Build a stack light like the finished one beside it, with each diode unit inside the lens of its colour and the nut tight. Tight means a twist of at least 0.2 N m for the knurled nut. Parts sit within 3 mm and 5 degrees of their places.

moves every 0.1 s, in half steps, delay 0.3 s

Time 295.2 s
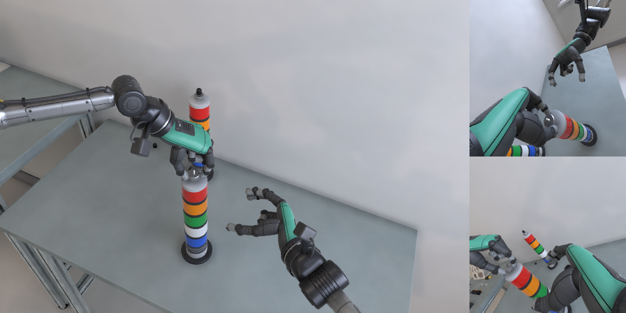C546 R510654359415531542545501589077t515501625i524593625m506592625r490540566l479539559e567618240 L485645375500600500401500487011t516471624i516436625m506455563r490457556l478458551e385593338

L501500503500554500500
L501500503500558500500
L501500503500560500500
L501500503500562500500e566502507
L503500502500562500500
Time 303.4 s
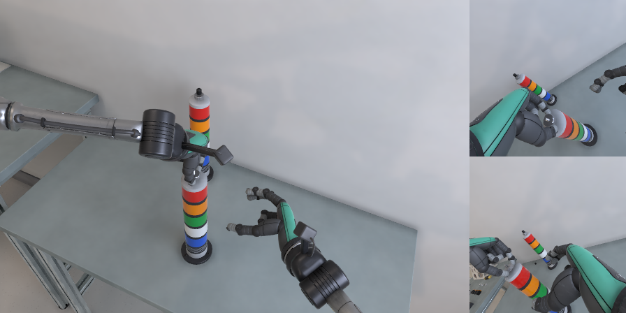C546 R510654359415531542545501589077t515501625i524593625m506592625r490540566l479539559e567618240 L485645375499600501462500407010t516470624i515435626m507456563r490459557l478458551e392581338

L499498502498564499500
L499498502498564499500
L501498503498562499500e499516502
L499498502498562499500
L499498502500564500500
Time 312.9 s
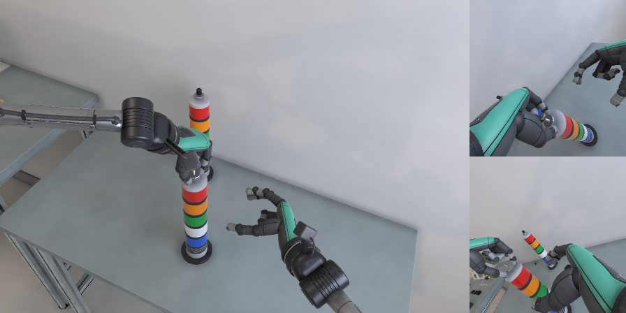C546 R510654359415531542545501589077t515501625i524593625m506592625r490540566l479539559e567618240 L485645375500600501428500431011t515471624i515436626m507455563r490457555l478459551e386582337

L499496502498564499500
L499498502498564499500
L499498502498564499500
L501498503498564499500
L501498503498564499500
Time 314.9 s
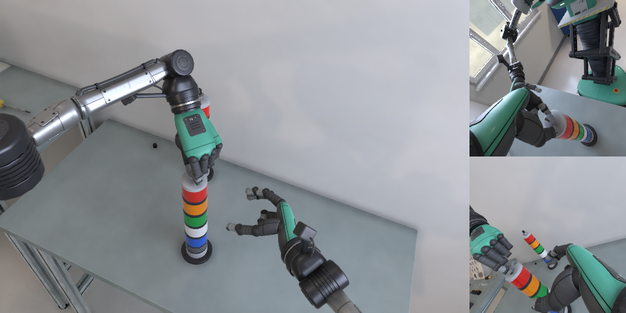C546 R510654359415531542545501589077t515501625i524593625m506592625r490540566l479539559e568618240 L484645375500600500453500588011t515471624i515436626m507455563r490457555l478459551e421596338

Lt500501500
Lt500501500i500498500
L500498500t500502500i500498500
Lt500505500i500494500m500500501r500501501l500500501
Lt500509500i500491500m500501505r500502504l500500503
Lt500506500m500501506l500501503
Li500497500m500500506r500502506l501502505
Lm499500506r500501504l501501503
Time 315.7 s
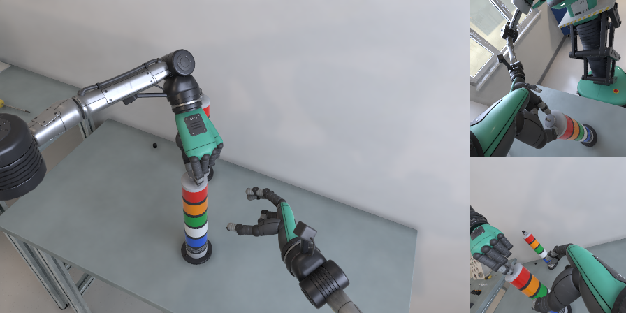C546 R511654359415531542545501589077t515501625i524593625m506592625r490540566l479539559e568618240 L485645375500600500453500588017t516475625i515432626m507455563r490457556l478459551e421596338

Lm499500505l500500503
L500500500500498500500r500500502l500500502
L500500500500484500500m500500502r500500502e473496507
L500500500500466500500r500500502l501500501
L499500502500448500500r500500502l501501502
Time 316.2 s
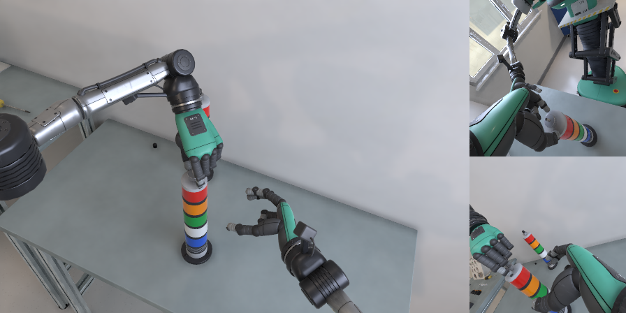C546 R510654359415531542545501589077t515501625i524593625m506592625r490540566l479539559e568618240 L484645375500600500453500588026t516481625i515425626m506456572r490459563l478460557e421596338

L499498502501432498500l500500501
L498498499501420498500l500500501e397490501
L499498497501410498500
L499498497501406498500
L501500498499406497500e427470486
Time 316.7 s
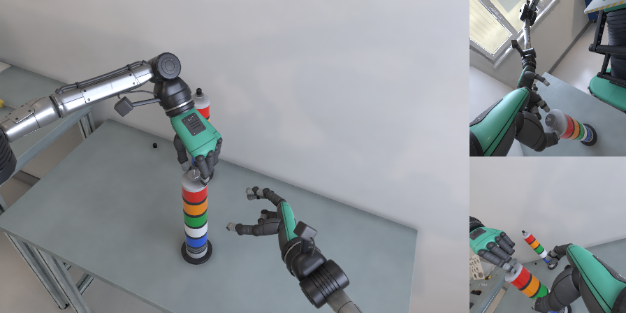C546 R511654359415531542545501589077t515501625i524593625m506592625r490540566l479539559e568619240 L485645376499600500426499567026t516481625i515425626m506456574r490460566l479461559e407596340

L500498500499410497500
L500500500501412498500
L503496499501416498500
L501500498500418500500
L501500498500416500500
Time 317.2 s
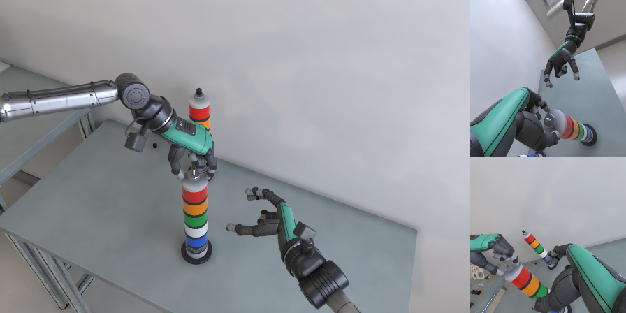C546 R510654359415531542545501589077t515501625i524593625m506592625r490540566l479539559e568620240 L484645375499600500400499491026t516481625i515425626m506456574r490460566l479461560e386589338

L501500498500410500500
L502500501500406500500e548470505
L502500501502404501500
L502496501502404501500
L500504500501406503500e584490504
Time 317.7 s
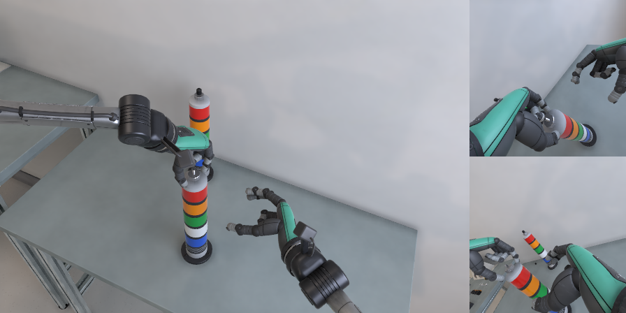C546 R510654359415531542545501589077t515501625i524593625m506592625r490540566l479539559e568619240 L485645375500600500435500424026t516481625i515425626m506456574r490460566l479461560e387580337

L501500503501406503500
L502500501501404503500
L501498498499408502500e589510495
L499500497499416502500
L499500497499428502500
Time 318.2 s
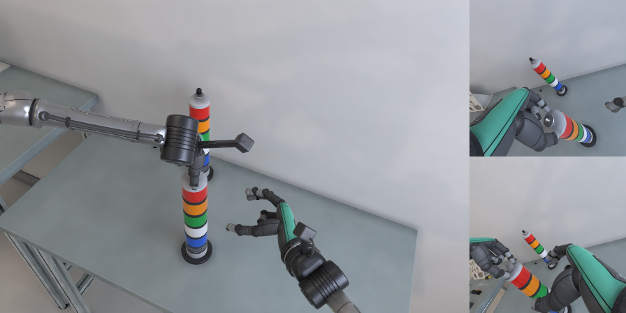C546 R510654359415531542545501589077t515501625i524593625m506592625r490540566l479539559e568619240 L485645375501600501505501400026t516481625i515425626m506456574r490460566l479461560e405576337

L501502498499442502500
L501500498499460502500
hold
hold
L498500499500500500500
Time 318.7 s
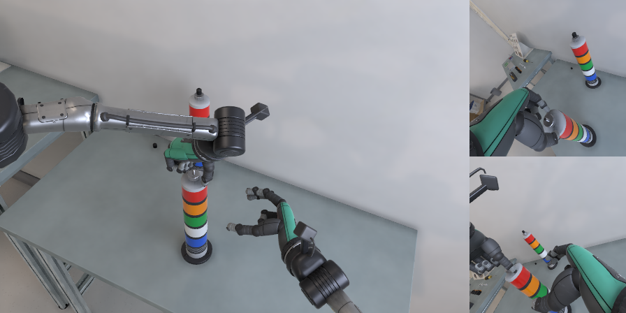C546 R510654359415531542545501589077t515501625i524593625m506592625r490540566l479539559e568619240 L485645375500600501574501433026t516481625i515425626m506456574r490460566l479461560e424580336

hold
L500500500
hold
hold
L499500502
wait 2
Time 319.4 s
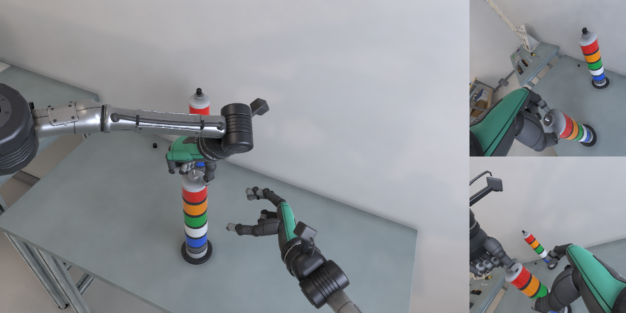C546 R511654359415531542545501589077t515501625i524593625m506592625r490540566l479539559e568619240 L485645375499600500580501440026t516481625i515425626m506456574r490460566l479461560e426581335

hold
Lt500494500i500507500
hold
Li500507500
Lt499495500i500508500
Lt499495500i500508500
Lt499495500i500509499
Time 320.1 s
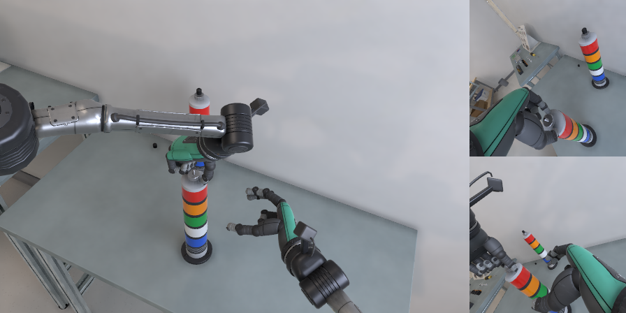C546 R510654359415531542545501589077t515501625i524593625m506592625r490540566l479539559e568619240 L485645376499600500580501440019t516477625i515430626m506456574r490460566l479461560e426581335

Lt500495500i500504499
Lt501492498i502512497m500500499l500500499
Lt502484495i504520493m500500497r500500497l500500497
Lt502477492i505528489
L501500498498504499500m500500497r500500497l501500497
L503500499498512499500m500500497r500500497l501499498e493490500
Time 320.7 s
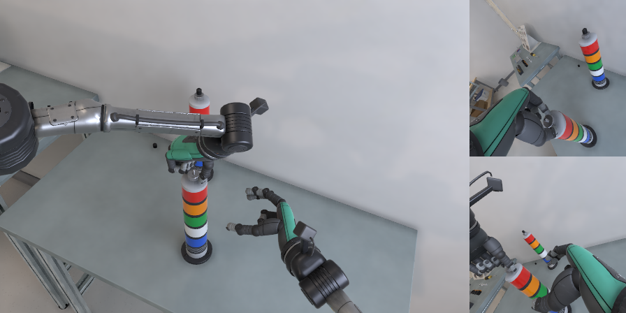C546 R510654359415531542545501589077t515501625i524593625m506592625r490540566l479539559e568619240 L485645376499600501580501440011t515472625i515435627m506456574r490460566l479461559e426581335

L502500497500524500500m500500497l501499498
L502500497500534500500m500500497r500500497l500500498
L502500497500542500500
L501498498498548499500m500500497r500500497l500500498
L501498498498552499500
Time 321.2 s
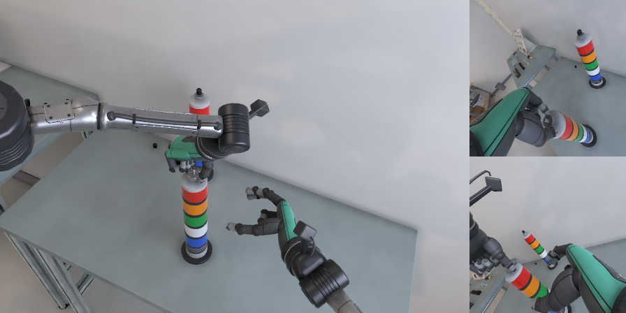C546 R511653359415531542545501589077t515501625i524593625m506592625r490540566l479539559e568618240 L485645376499600500574501433009t516471624i515437626m506456569r490460561l479460555e424580335

L499498497500552500500m500500497r499499498l500499498e454486503
L499498497501552498500
L499498497500552500500m500499498r500499499
L499498497498552499500
L498498499498550499500t500478492m500499499r500499499l500499499e452496499
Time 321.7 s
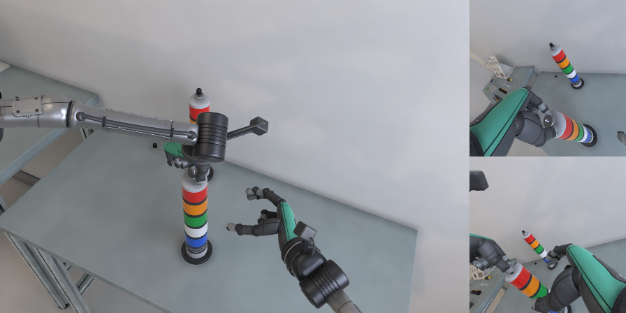C546 R510654359415531542545501589077t515501625i524593625m506592625r490540566l479539559e568619240 L485645376499600500540501408009t516471624i515437626m506456565r490459557l479460552e414577337

L498498499500548500500
L498498499500546500500
L498498499498540499500
L498498499499532497500
L497498501501520498500
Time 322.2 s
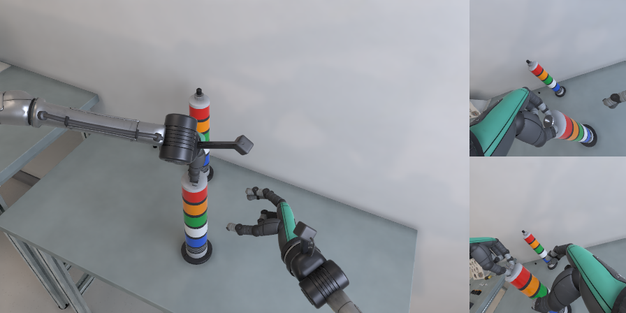C546 R510654359415531542545501589077t515501625i524593625m506592625r490540566l479539559e568619240 L485645375499600501495501400010t516471624i515437626m506455563r490458556l479458551e402576337

L497498501500510500500
hold
hold
hold
L497498501500508500500e494494499
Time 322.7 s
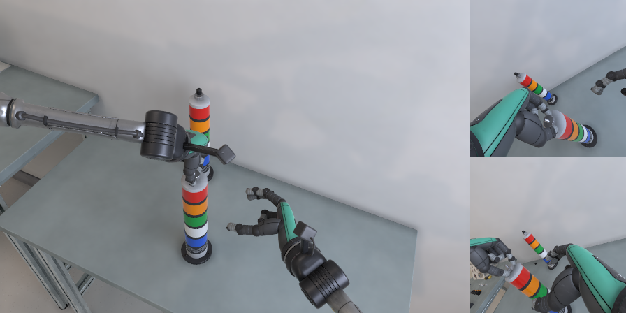C546 R511654359415531542545501589077t515501625i524593625m506592625r490540566l479539559e568619240 L485645375500600501470501404010t516471624i515437626m506455563r490458556l479458551e395578337

L497498501500518500500
L497498501500528500500
L497498501500534500500
L497498501500542500500i504524490r500499500
L497498501500546500500
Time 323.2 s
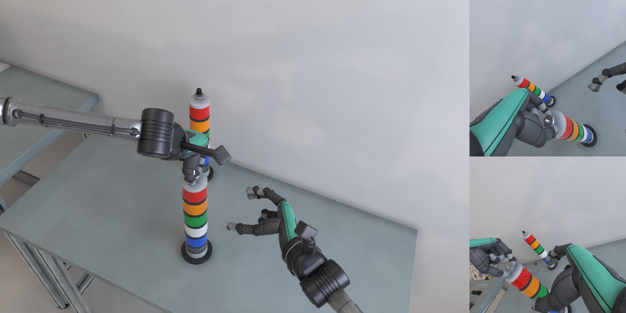C546 R511654359415530542545501589077t515501625i524593625m506592625r490540566l479539559e568618240 L485645375500600501462500407010t516472624i516438626m506455563r490458556l479458551e394577337

L497496501498548499500
L496496502498548499500e479508497
L496496502501544498500
L496496502501540498500
L498498503500532500500
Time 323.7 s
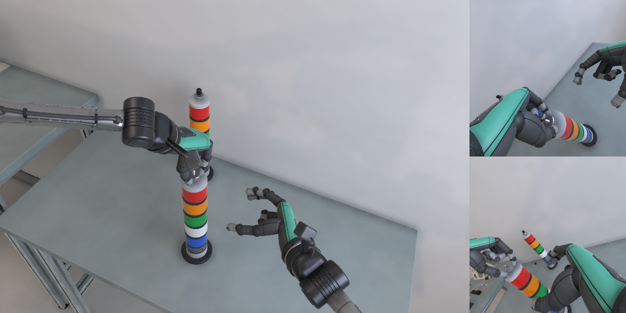C546 R511654359415531542545501589077t515501625i524593625m506592625r490540566l479539559e568619240 L485645375500600500433500426010t516472624i515438626m506455563r490457556l479458551e387580337

L498496503500524500500
L498496503500514500500
hold
hold
L498496503500508500500
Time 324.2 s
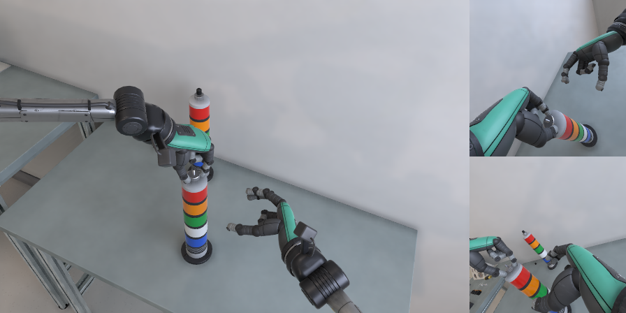C546 R511654359415531542545501589077t515501625i524593625m506592625r490540566l479539559e568618240 L485645375500600501412500453010t516472624i516438626m506455563r490457556l479458551e385583337

L498496503500518500500
L498496503500528500500
L498496503500534500500
L498496503500540500500
L500498504498546499500
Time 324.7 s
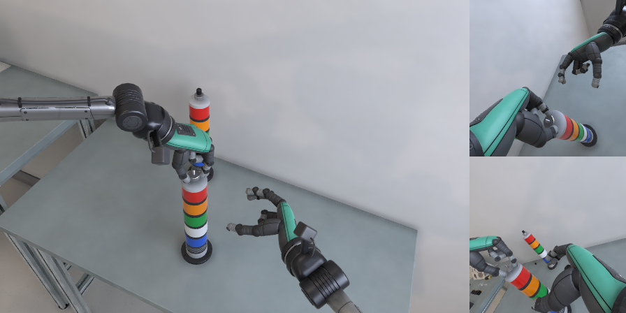C546 R511654359415531542545501589077t515501625i524593625m506592625r490540566l479539559e568618240 L485645375500600500408500461011t516472624i516438626m506455563r490457556l479458551e384584337

L499498506499548497500e517520506
Re502502501 L498498503501548498500
L500498504500544500500e525514508
Re503508499 L500498504500540500500t498477492i504523491
L500498504500534500500e526508504
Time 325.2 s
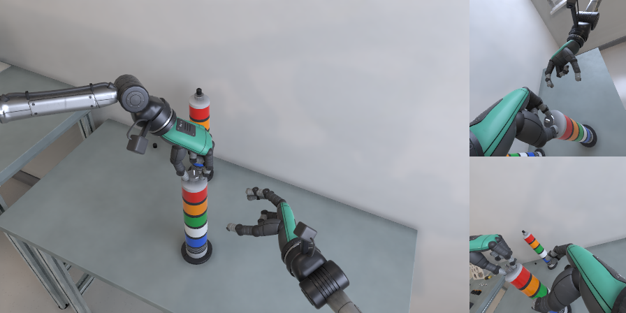C546 R511654359415531542545501589077t515501625i524593625m506592625r490540566l479539559e568618240 L485645375500600500400500495011t517472624i516438626m506455563r490457556l479458551e387590338

L500498504500524500500
L501500503500512500500
L501498503t501476492
L502498504500502500500t503476492
hold
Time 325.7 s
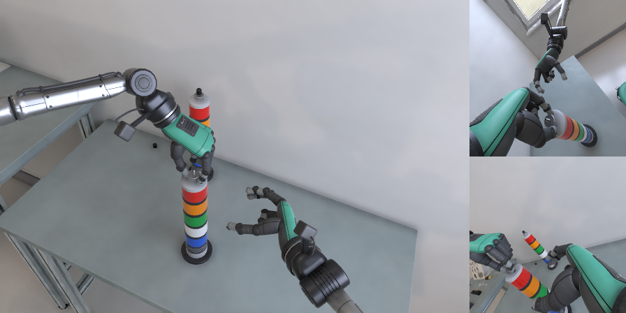C546 R511653359415531542545501589077t515501625i524593625m506592625r490540566l479539559e567618240 L485645375500600500404500527010t514472624i521439626m506455563r490457556l479458551e392592339

Lt505476492
hold
L502498504500508500500t506476492
L502498504500518500500
L501498503500528500500
L501498503500534500500
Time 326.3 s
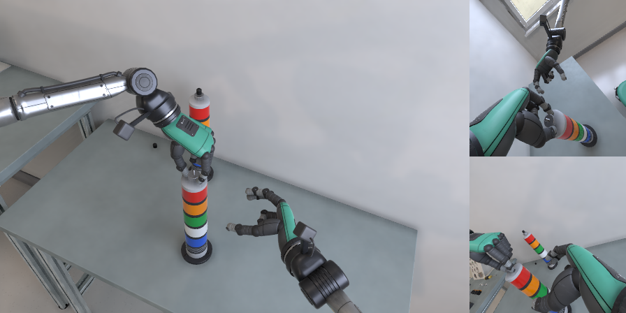C546 R510654359415531542545501589077t515501625i524593625m506592625r490540566l479539559e567618240 L485645375500600500405500530010t513471624i521439626m506455563r490457556l479458551e393593339

L501498503500542500500t504476491
L502498501500546500500
L502498501500548500500
L502498501500548500500t504477492i498524490
L502500501502544501500
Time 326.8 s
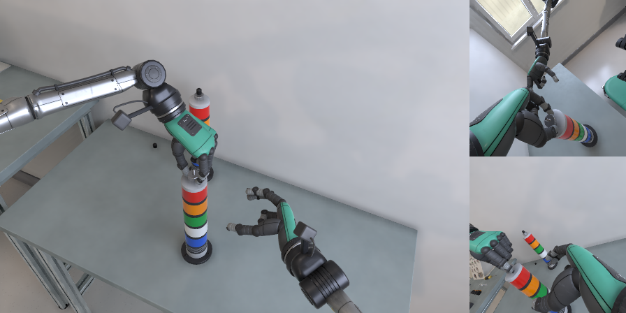C546 R510654359415531542545501589077t515501625i524593625m506592625r490540566l479539559e567618240 L485645375501600500415501553010t517471624i521438626m506455563r490457556l479458551e401595340

L503500502502540501500
L502498504501532503500t499477492i504523491
L501498503499524502500
L502498501500514500500t495478492
hold
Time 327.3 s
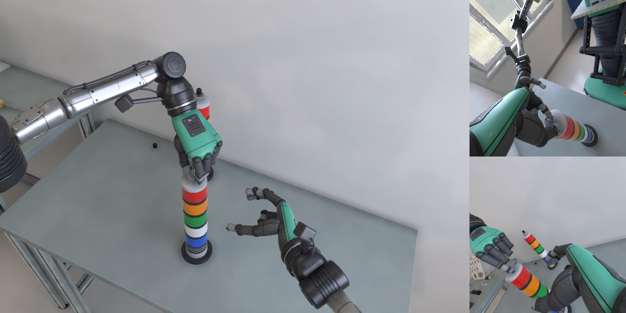C546 R510654359415531542545501589077t515501625i524593625m506592625r490540566l479539559e567618240 L485645375501600500443500582010t523471624i515438626m506455563r490457556l479458551e416596339

hold
L502498501t494478492i504524491
Lt495483495i503519494
Lt498494499i501506499
Lt501501500i500499500
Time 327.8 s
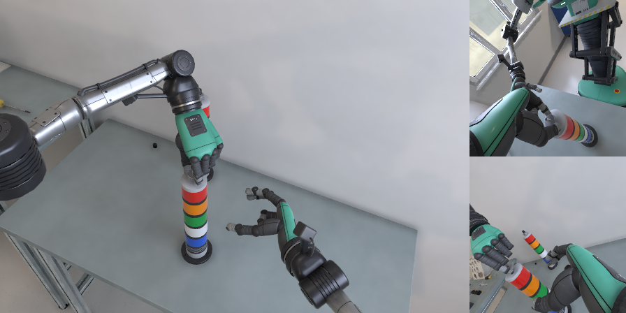C546 R510654359415531542545501589077t515501625i524593625m506592625r490540566l479539559e567618240 L485645375501600500453501588009t523470624i515437626m506455563r490457556l479458551e422596338

Lt501501500
Lt500502499i500499499
Lt500502500i500498500
Lt498505500i500493500m500500502r500501501l500501501
Lt495511500i500489499m500499504r500500503
Lt494510500i500490499m500501505r500501504l500502505
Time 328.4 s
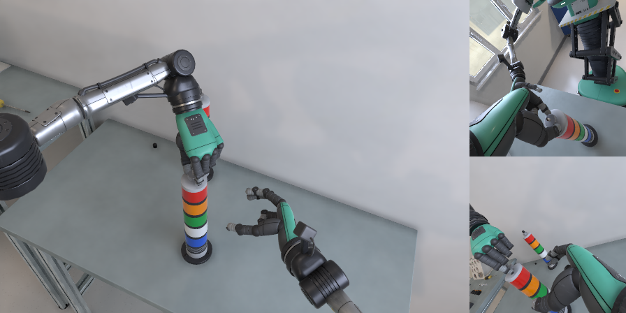C546 R510654359415531542545501589077t515501625i524593625m506592625r490540566l479539559e567618240 L485645375501600500453501588013t524472624i515435626m506455563r490457556l479458551e422596338

Lt495506500m500500506r500503505l500501504
Lt497502500m500501505r500502506l500501503
Lt498500500m500501505r500501505l500501504
L500500500500498500500m500501504r500500504l500501504
L500498500500486500500e478492506
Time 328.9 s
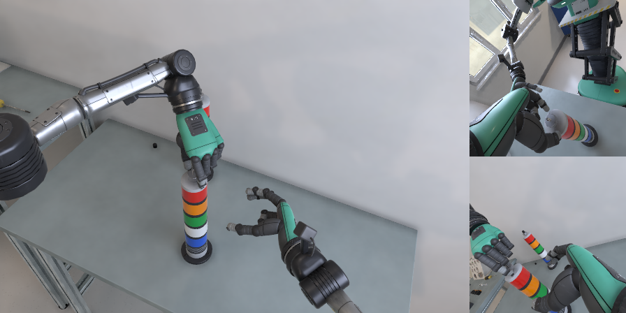C546 R511654359415531542545501589077t515501625i524593625m506592625r490540566l479539559e567618240 L485645375500600500453500588029t518484624i515423625m506455568r490459560l479460555e422596338

L501496498500472500500t499500500
L499494497500454500500
L499498497500440500500
L498498499500426500500
L500498500500418500500e406486497
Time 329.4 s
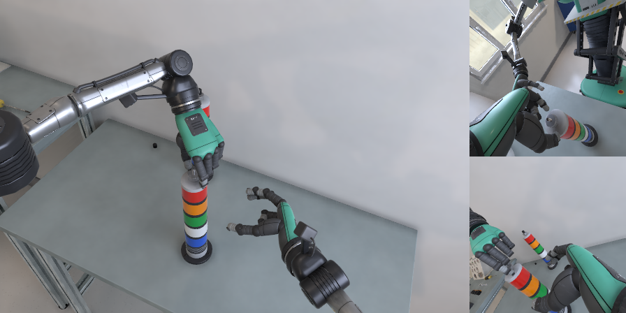C546 R511654359415530542545501589077t515501625i524593625m506592625r490540566l479539559e567618240 L485645375500600500444500583029t516484624i515423625m506456574r490460566l479461559e417595339

L499496502496416500500
L499496502488418500500
L498500503481422500500e456484492
L499498506475426499500
L497498505471430494500
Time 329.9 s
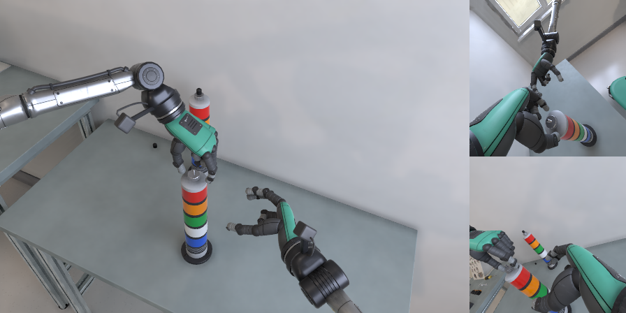C546 R510654359415531542545501589077t515501625i524593625m506592625r490540566l479539559e567618240 L485644375499600499405499532030t515484624i515423625m506456574r490460566l479461559e395593340

L495502504468432490500
L492500505467434485500e464492490
L492500505466436482500
L492500502470440480500
L493504500474442477500
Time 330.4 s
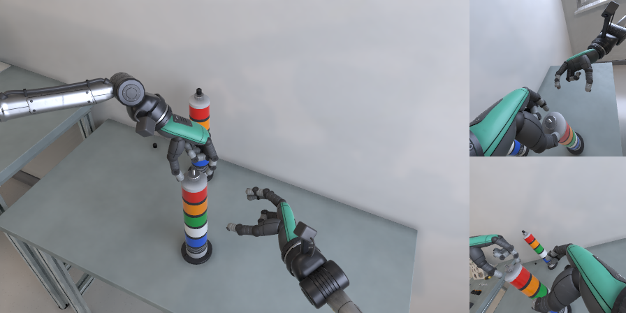C546 R511654359415531542545501589077t515501625i524593625m506592625r490540566l479539559e567618240 L485644375506598480404501472030t515484624i515423625m506456574r490460566l479461559e385590338

L493502500478442475500
L491504499480442474500e464482483
Re503504499 L493504496485448475500
L495502492488454477500e472506485
Re503506499 L495506492491456480500e470542487
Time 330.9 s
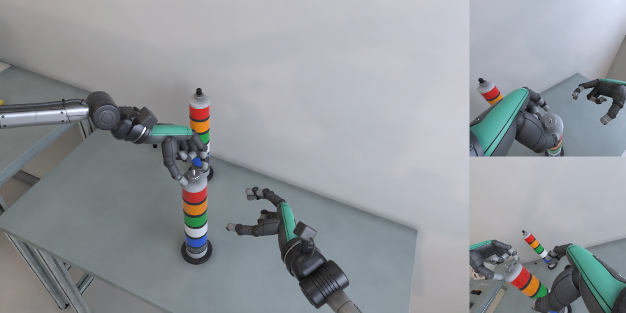C546 R510654359415531542545501589077t515501625i524593625m506592625r490540566l479539559e567617240 L484644376539586466434501425030t515484624i515423625m506456574r490460566l479461559e375589334

L499500495493454480500e470564487
L497494498496450479500
L495512492498446480500
L499500495502444480500
L500502493503442483500
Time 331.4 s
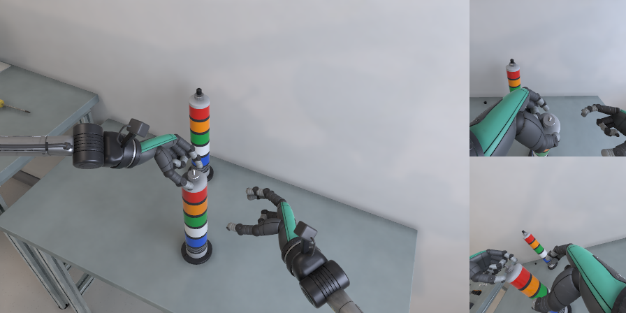C546 R511653360415530543545500589077t515501625i524593625m506592625r490540566l479539559e568618240 L484644375569570483476501403030t515484624i515423625m506456574r490460566l479461559e366594330

L502502492503442488500
L504502493501444494500
L504502493501450498500
L503502495500456500500
L502504497499464502500
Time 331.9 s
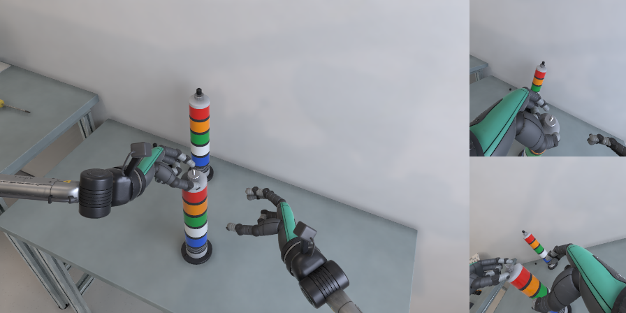C546 R510654359415531542545501589077t515501625i524593625m506592625r490540566l479539559e568619240 L483645375579559517521501402030t515484624i515423625m506456574r490460566l479461559e369605331

L502504497499472502500e544524508
L502504497499482502500
L501504498500490500500
hold
hold
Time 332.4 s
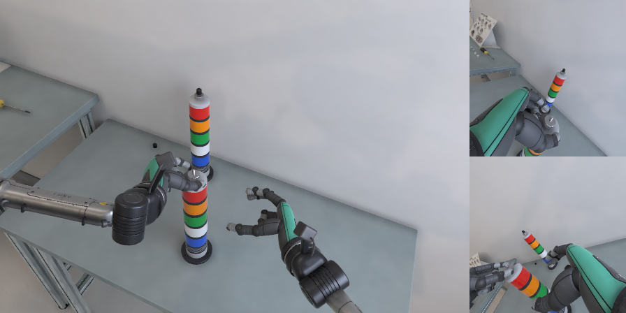C546 R511654359415531542545501589077t515501625i524593625m506592625r490540566l479539559e568618240 L484644374566557548558500419030t515484624i515423625m506456574r490460566l479461559e383611336

hold
Lt500497500i500502500
Lt500495500i500505500
hold
Lt500496500i500505500
Lt500496500i500504500
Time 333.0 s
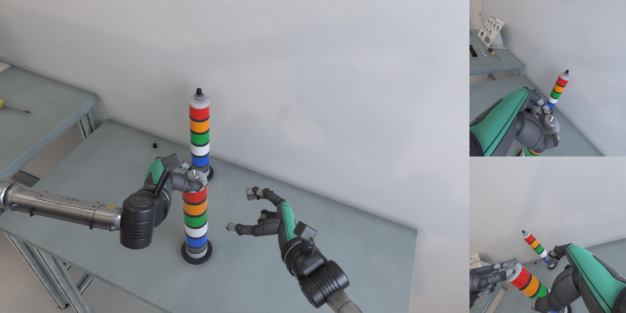C546 R510654359415531542545501589077t515501625i524593625m506592625r490540566l479539559e568618240 L484645374564557551562500421029t515483624i515423625m506456574r490460566l479461559e385613336

Li500505500
Lt500496500i500505500
Lt500496500i500505500
Lt500496500i500505500
Lt500496500i500505500
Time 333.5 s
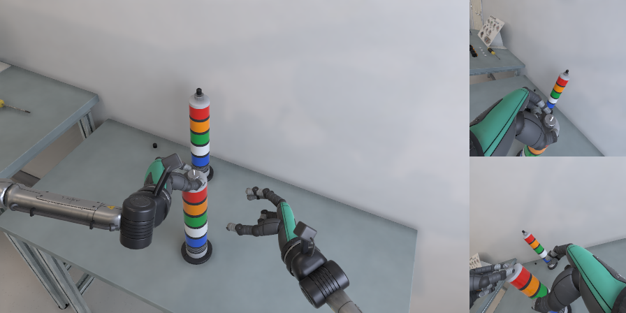C546 R510654359415531542545501589077t515501625i524593625m506592625r490540566l479539559e568618240 L484645374564557551562500421019t515477624i515430625m506456574r490460566l479461559e385613336

Lt500496500i500499500
Lt500499500i500502500
Lt500493498i501510497m500500499r500500499l500500499
Lt501486496i502518495m500500497r500500497l501500498
Lt502481494i504522492l501499497
L498500499500508500500m500500497r500500497
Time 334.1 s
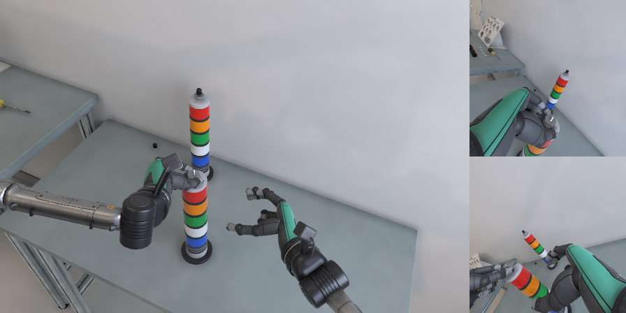C546 R510654359415531542545501589077t515501625i524593625m506592625r490540566l479539559e568618240 L484645374564557551562500421012t515472625i515434626m506456574r490460566l479461559e385613336

L498498499500518500500t501481494m500500497r500500497l500500497
L499498502500528500500t501481494m500500497r500500497l500500498
L498498503500534500500m500500497r500500497l500500498
L498498503500540500500i502521493m500500497r500499497l500499498
L497498505500544500500
L499498506500546500500t502481494m500500497r500499498l500499498
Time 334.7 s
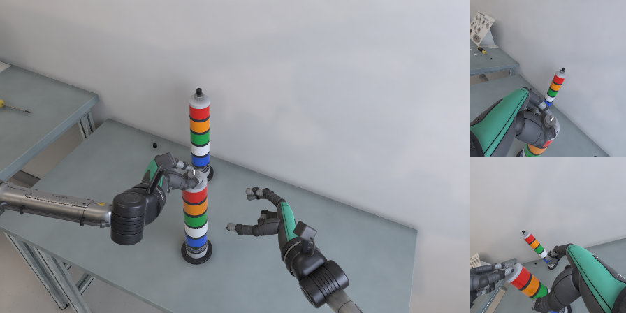C546 R510654359415531542545501589077t515501625i524593625m506592625r490540566l479539559e568618240 L484645375569558543553500415010t516471624i517436625m507456569r490460561l479461555e380612334

L499500506500548500500
L500500504500548500500m500500497r500499498
L500500504500546500500
L501500505500542500500m500499498l500499499e489470496
L502500504500538500500r499499499
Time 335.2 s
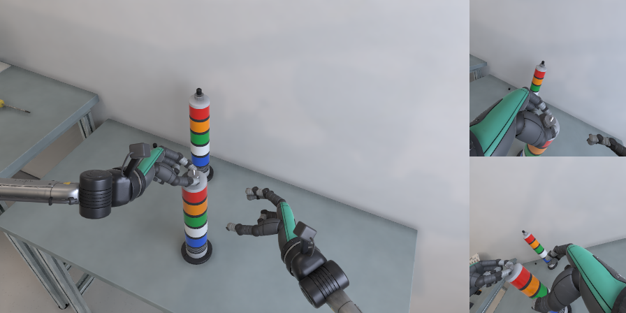C546 R510654359415531542545501589077t515501625i524593625m506592625r490540566l479539559e568618240 L484645375580558513516500401010t515471624i516436626m507456565r490459558l479459552e366607329

L502498504500532500500
L503500502500524500500
L502498501500512500500
hold
hold
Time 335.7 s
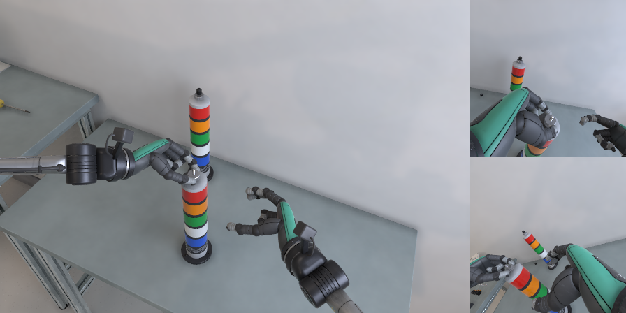C546 R510654359415531542545501589077t515501625i524593625m506592625r490540566l479539559e567617240 L484645375580558484480500402010t516471624i516436626m507455562r490458556l478458551e363600328

L504500498500510500500
L508502498498520499500e527440516
Re503504499 L514502497499520497500e549404523
L503498502503514499500e560392517
L499498506503514502500e544430508
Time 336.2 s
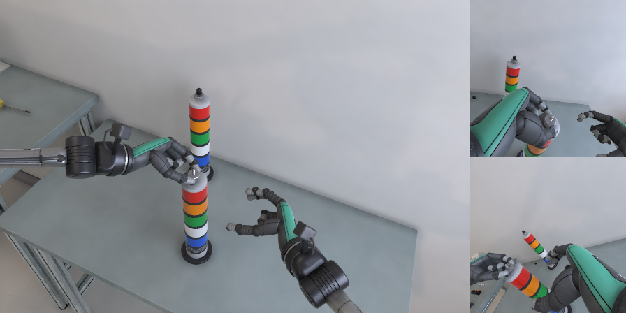C546 R510654359415531542545501589077t515501625i524593625m506592625r490540566l479539559e567617240 L484645375578558478472500404010t515470624i516436626m507455562r489458556l478458551e365596329

L500496504501514503500e527464505
L499500502499514502500e522482506
L498498503499520502500e525488508
L501500505500530500500t502486496i502513496
L502500504499534502500t502484495i502515495e537500513
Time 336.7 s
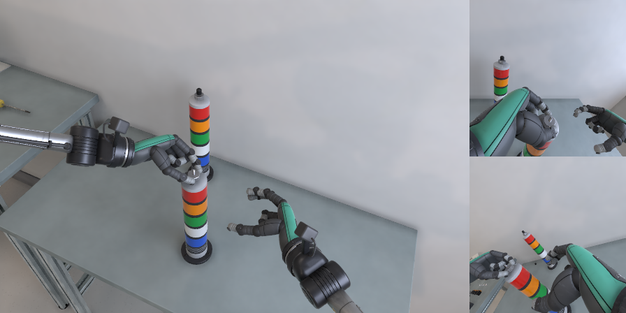C546 R511654359415530543545501589077t515501625i524593625m506592625r490540566l479539559e568618240 L484645375575557467458501409010t515471624i516437625m507455562r489457556l478458551e375577332

L501498503499530502500t502482494i502517494
L499498502500520500500t502483495i502515495e518510509
L499498502500510500500t501490497i501510497r500499499
Lt501491498i501508498
hold
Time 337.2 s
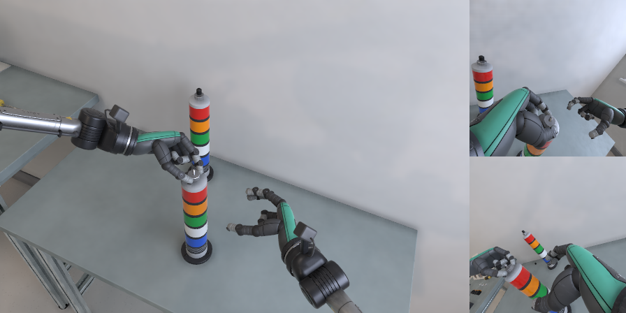C546 R511654359415531542545501589077t515501625i524593625m506592625r490540566l479539559e567618240 L484645376564558449438500422010t516471624i515437625m507455562r489457556l478458551e383576335

Lt501490497i502510497
L499500502500502500500
L499500502500508500500t501491498i501509498e507510504
L501498503500514500500t501489497i501509497
L501498503500518500500t500487497i501511497
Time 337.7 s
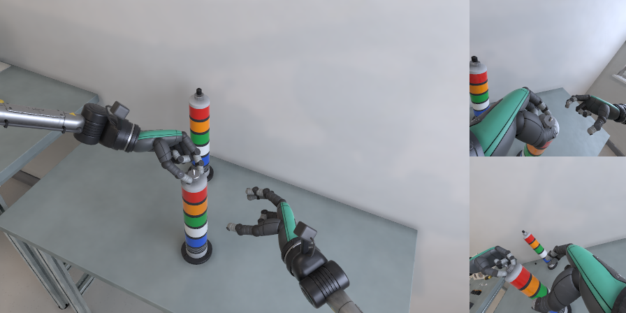C546 R511654359415531542545501589077t515501625i524593625m506592625r490540566l479539559e568618240 L484645376562558447434500424011t516472624i515437626m507455562r490457555l478458551e384577335

L501498503500514500500t500485496i502514496e512512507
Lt501483495i503515495
L497500501500502500500t501484496i502513496
Lt501483495i502515495
Lt501482494i502517494
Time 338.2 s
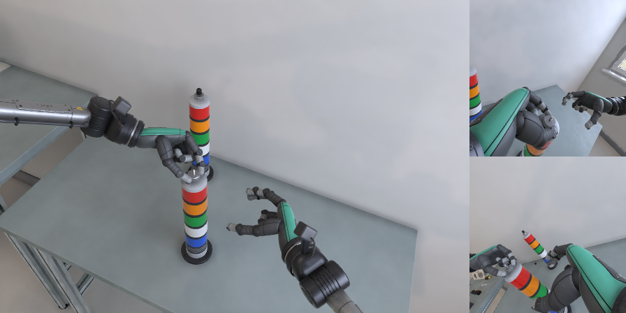C546 R511654359415531542545501589077t515501625i524593625m506592625r490540566l479539559e568618240 L484645376555558440426500432011t516472624i515437625m507455562r490457555l478458551e388579337

L499498502500504500500t501480493i503519493
L501498503500510500500
L501498503500518500500e521518508
L502498504500524500500t501480494
L504498505498530499500e539538512
